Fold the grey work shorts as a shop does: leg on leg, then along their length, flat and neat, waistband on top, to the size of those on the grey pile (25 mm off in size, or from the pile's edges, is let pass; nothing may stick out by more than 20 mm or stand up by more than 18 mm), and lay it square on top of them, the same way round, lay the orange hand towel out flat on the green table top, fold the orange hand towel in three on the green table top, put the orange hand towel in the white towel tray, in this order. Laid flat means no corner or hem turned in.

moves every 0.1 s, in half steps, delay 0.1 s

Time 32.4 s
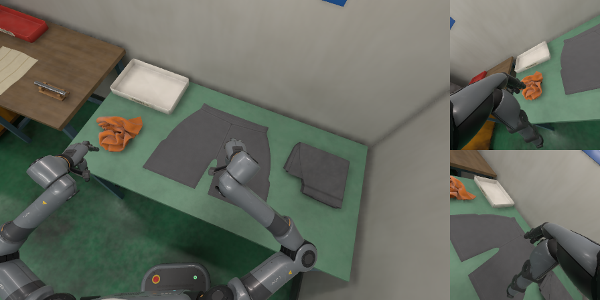C564 R519709338500600500496500600096t517487622i529606624m506607625r482607621e574711260 L392720335500600500504500400096t517513622i529394623m506393625r482393621e340721254

hold
B500500505
B500500519
L498500499 B500500538
R495498501 B500500554
R491498499 L492500498 B500500564
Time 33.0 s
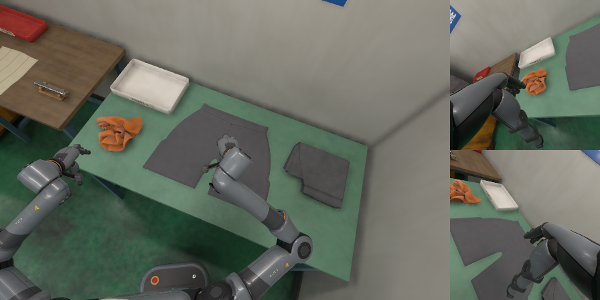C564 R506709343500600500487500599096t517487622i529606624m506607625r482607621e567711271 L379720328500600500513500401096t517513622i529394623m506393625r482393621e335721242

B500500566
B500500561
B500500551
B500500536
R503500502 L503500502 B500500518
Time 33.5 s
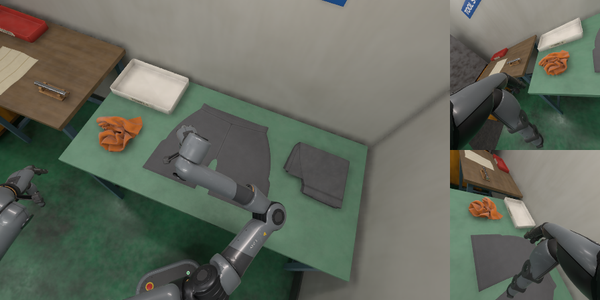C564 R474708350501600500467500594096t517487622i529606623m506607625r482607621e550711292 L354720309500600500533500406096t517513622i529394623m506393625r482393621e329721216

B504500503
R506500501 L505500503 B512500498
B523500498
B533500499
B543500500
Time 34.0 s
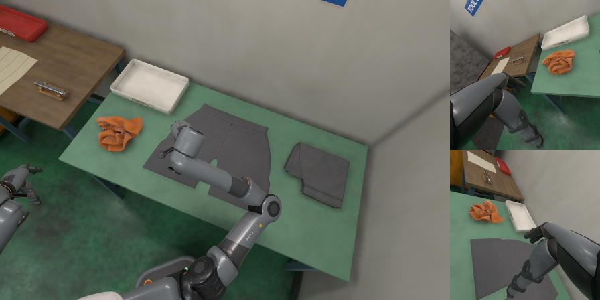C564 R472708358500600500467500594096t517487622i529606623m506607625r482607621e547711301 L351719316500600500534500406096t517513622i529394623m506393625r482393621e326721224

B551500500
B558500500
B563500500
B567500500
B568500500
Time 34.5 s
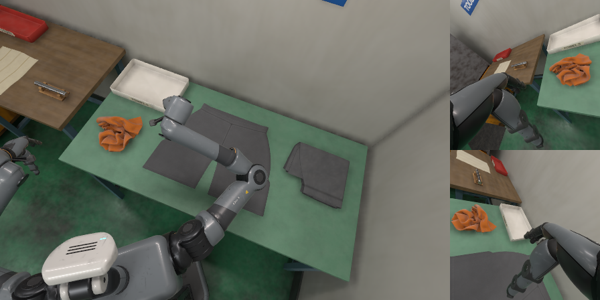C564 R461708388500600500467500594096t517487622i529606623m506607625r482607621e536711330 L340720346500600500534500406096t517513622i529394623m506393625r482393621e315721254

B567500500
B565500500
B560500500
B555500500
B548500500
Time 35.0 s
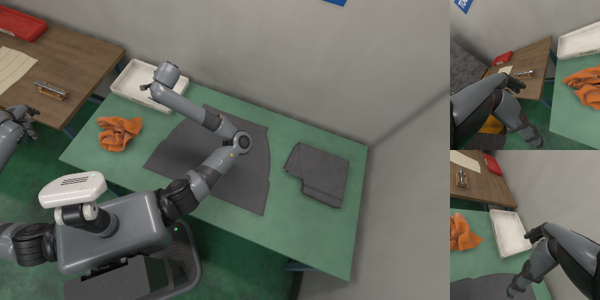C564 R448709423500600499467501594096t517487622i529606623m506607625r482607621e524711362 L327720381500600500534500406096t517513622i529394623m506393625r482393621e304721285

B539500500
B529500500
B518500500
hold
B501500497
